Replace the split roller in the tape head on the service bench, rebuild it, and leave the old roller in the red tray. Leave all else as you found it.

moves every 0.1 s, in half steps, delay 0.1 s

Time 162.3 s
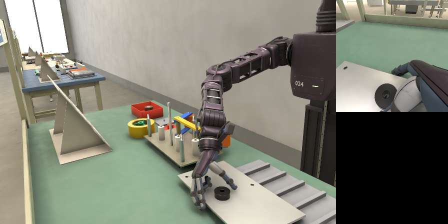C517 R524600399541578453412521457080t512490603i520589604m505590605r492534555l482532550e542545494

Rt500509501i500494501
Rt500505500i500495500m500496500
Rt500504500i500499500m500496500
R503500501t500505500i500501500m500495500
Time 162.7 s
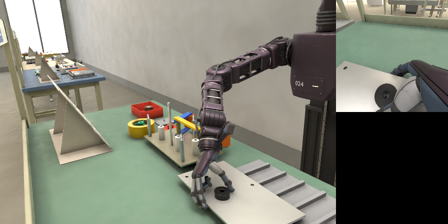C517 R524600399541578453412521457070t513500605i520583605m505584605r492534555l482532550e542545494

Rt500506500m500495500
Rt500505500m500495500
Rt500501500i500499500m500500499
Rt501522498i499488502m500490499r500500499l500501499
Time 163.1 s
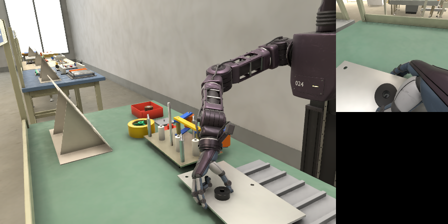C517 R524600399541578453412521457066t513504604i520584605m505580605r492534555l482532550e542545494

Rt503542490i499477502m500480498r500500497l500500498
Rt505555479i498469500m500472495l501500498
Rl501500498
Rt506555476i497466497m500474493r500500498l501501498
Rm500475494r500500498
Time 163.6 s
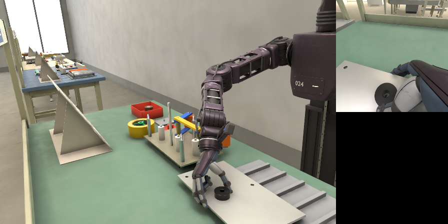C517 R524600400542578454412522457059t513507605i521583606m504575605r492534553l483533547e542545494

R499500498r500500498l500500498
hold
R502498499m501478495r500500498l500500498
hold
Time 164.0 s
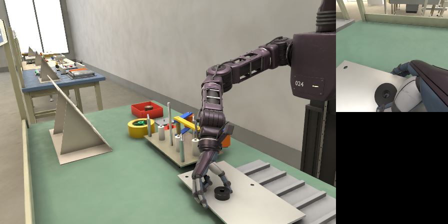C517 R524601400542578454412522457058t513507604i521582605m504573604r492534551l482533545e542545494

hold
Rt505554476r500501498l500501499
R502496499
R502494499497502499500
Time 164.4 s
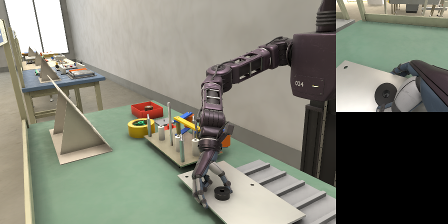C517 R524600400542578453412522457058t513507604i521582605m504573604r492534548l482534543e542545494

R502492499
R502490499497502497500
R503490501
R503490501499500496500
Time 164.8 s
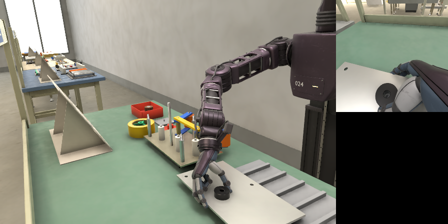C517 R524600399543576451412523458058t510508604i521583605m504574604r492534548l482534543e542545495

R504490500498500494500
R504480500
R505466502
R503442503t514554476m500476495r500501499l500501499
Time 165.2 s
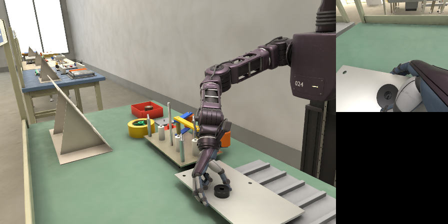C517 R524597399545574450413524458057t504508604i521582605m505575604r492534548l482534543e541544496

R503412503e487450509
R499392509e485436517
R496384519501498497500t517553476i495466497m499475495r500501500
R488392537
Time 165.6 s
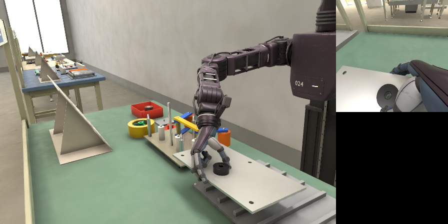C517 R524577401545574450413524457058t507508604i521582605m505574604r492535547l482535542e538533500

R481402557e481448557
R472420577501498497500e479460574
R467436592e482470586
R462452601e485480589
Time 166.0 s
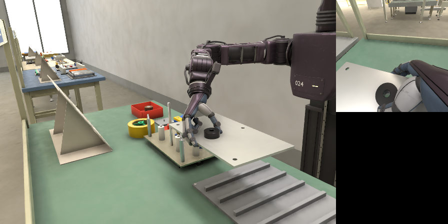C517 R518561415545574450413524457058t512508604i520583605m503574604r492536547l482535542e534524514

R461462605501498497500e491492593
R461466605e496494589
R461474605502498499500e502498587
R461480605e506500581
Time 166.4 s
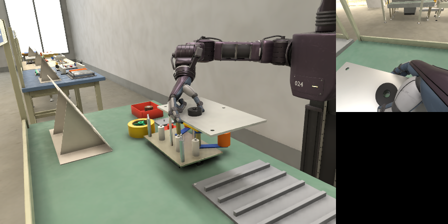C517 R510555437545574451413524456058t512508604i520584605m503574604r492536547l482535542e533522533

R460486608501498497500e509508580
R459492610e512514577
R459496610501498497500e517510573
R461500605e517508562
